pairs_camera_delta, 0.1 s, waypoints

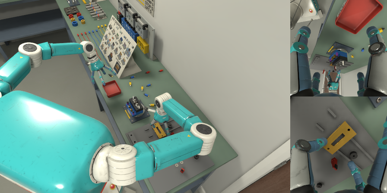R 86 157 1132, -3 63 77, 89 -34 31, 62, tips 0 -38 123, 96 0 108, 0 37 123, -96 0 109. L -255 -115 1232, 34 76 55, -15 -53 83, 126, tips 0 73 123, 73 0 123, 0 -73 123, -73 0 123. Base. Camera 1057, 3 -63 -77

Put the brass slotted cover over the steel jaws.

R: position x=-1 y=+2 z=+3 grip=-1 thumb thumb_x=+0 thumb_y=+0 thumb_z=+0 index index_x=+0 index_y=+0 index_z=+0 middle middle_x=+0 middle_y=+0 middle_z=+0 ring ring_x=+1 ring_y=+0 ring_z=+0 | L: position x=+0 y=+0 z=+0 rotation rx=+0.2 ry=+0.1 rz=+0.3 | base forward=-1 left=+0 turn_left=+0.1
